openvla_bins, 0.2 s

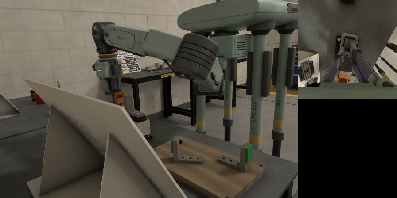R -134 7 792, 7 97 25, 63 -24 74, 14. Base. Camera 315, -7 -97 -24

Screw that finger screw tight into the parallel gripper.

129 128 128 124 67 113 30 128 128 128
